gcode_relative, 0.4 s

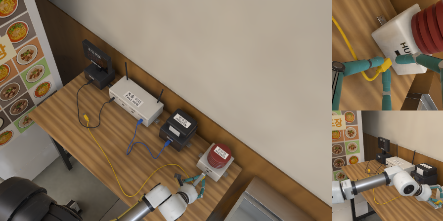R 530 -450 44, 79 -17 -59, 11 -91 40, 21, tips 0 -14 202, 19 11 196, -13 5 202. Base. Camera 20 -405 1335, 48 17 -86, 49 -86 10

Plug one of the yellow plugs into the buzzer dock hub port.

G91 G1 X-3.3 Y0.2 Z6.1 A0.0 B0.0 C0.0 S5.3
